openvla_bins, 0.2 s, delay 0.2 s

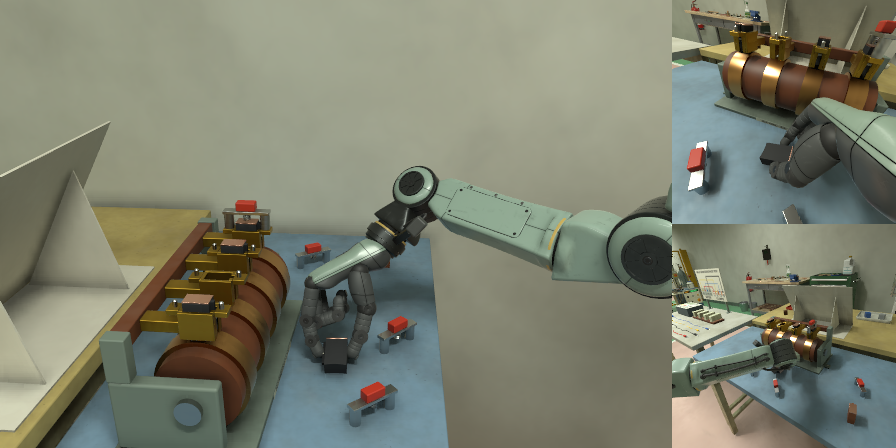R -2 179 884, -3 100 -9, -100 -2 7, 18, tips 21 30 149, 20 81 150, 8 54 76, -14 51 68. Base. Camera 1332, -1 -92 -38

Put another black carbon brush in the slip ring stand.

128 126 126 144 128 126 6 128 128 128 128 128 128 128 128 128 128 128 128 128 128 128
